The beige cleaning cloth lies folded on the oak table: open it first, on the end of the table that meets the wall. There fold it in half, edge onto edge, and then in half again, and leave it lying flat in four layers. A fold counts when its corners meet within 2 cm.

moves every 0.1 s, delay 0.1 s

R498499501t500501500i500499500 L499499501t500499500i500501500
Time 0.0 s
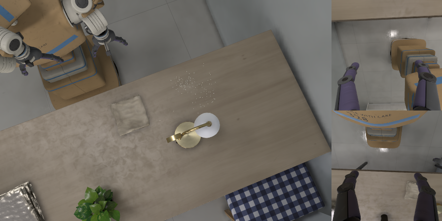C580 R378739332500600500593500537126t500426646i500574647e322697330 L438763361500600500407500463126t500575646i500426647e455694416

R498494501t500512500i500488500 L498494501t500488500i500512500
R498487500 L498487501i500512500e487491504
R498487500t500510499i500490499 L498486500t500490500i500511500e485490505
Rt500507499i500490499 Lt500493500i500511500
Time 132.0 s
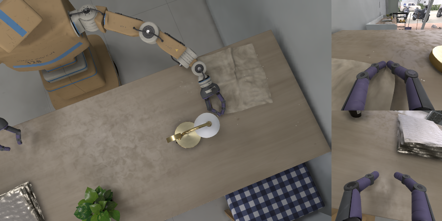C580 R337770256527574439415488449034t500474646i500525647e265714306 L565794296547535418413500451000t500508647i500491648e482765383

hold
hold
hold
hold
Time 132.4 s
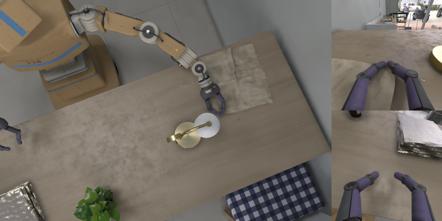C580 R337770256527574439415488449034t500474646i500525647e265714306 L565794296547535418413500451000t500508647i500491648e482765383

hold
hold
hold
hold
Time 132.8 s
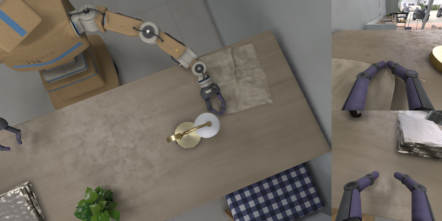C580 R337770256527574439415488449034t500474646i500525647e265714306 L565794296547535418413500451000t500508647i500491648e482765383

hold
hold
hold
hold
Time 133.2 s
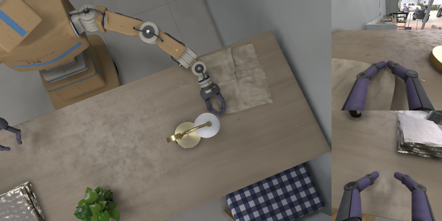C580 R337770256527574439415488449034t500474646i500525647e265714306 L565794296547535418413500451000t500508647i500491648e482765383

hold
hold
hold
hold
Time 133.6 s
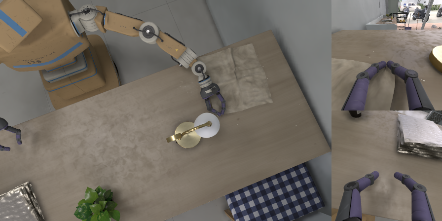C580 R337770256527574439415488449034t500474646i500525647e265714306 L565794296547535418413500451000t500508647i500491648e482765383

hold
hold
hold
hold
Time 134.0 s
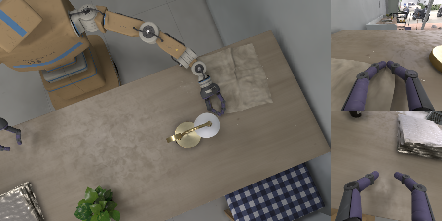C580 R337770256527574439415488449034t500474646i500525647e265714306 L565794296547535418413500451000t500508647i500491648e482765383

L512484511497494499500
L526471522494489497500
L527462532494485498500
L519462537496484499500
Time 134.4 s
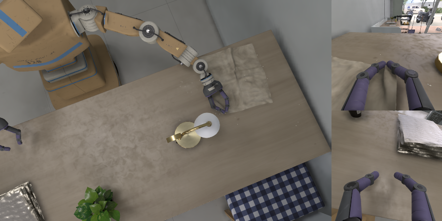C580 R337770256527574439415488449034t500474646i500525647e265714306 L572787301555529422418499442000t500508647i500491648e482762385

L510463543497484501500
L503467546497485502500
L496474549497486502500e501491547
L490480551497488502500t500491496e500502548
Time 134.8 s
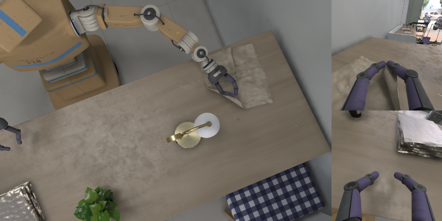C580 R337770256527574439415488449034t500474646i500525647e265714305 L577773319571527435433495426000t500507647i500491648e484756405

L485488553497489502500
L483496552497491502500
L480505550497491502500
L477512549497490502500e489535538
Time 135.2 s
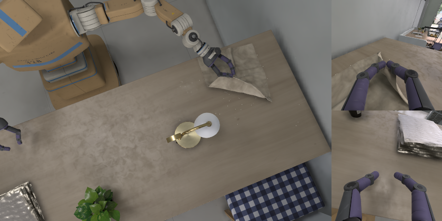C580 R337770256527574439415488449034t500474646i500525647e265714305 L571769341579526445446490417000t500507647i500491649e481767425

L474519544497490502500e485530537
L471525540497490501500
L466530532496490501500
L462532524496490501500
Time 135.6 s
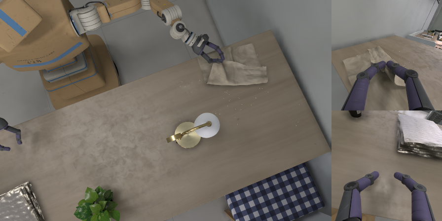C580 R337770256527574439415488449034t500474646i500525647e265714305 L560779359586525456458485410000t500507647i500491649e474780440

L457533513496491501500e482519518
L457530505497492501500e488510513
L471518501498495501500e495501506
L489507500
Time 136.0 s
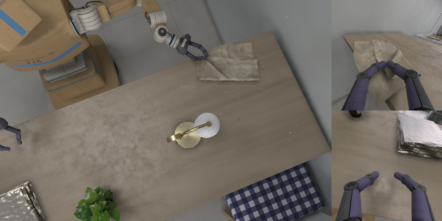C580 R337770256527574439415488449034t500474646i500525647e265714305 L544791364591524465470480407000t500507647i500491649e468785447

hold
hold
hold
L499498501
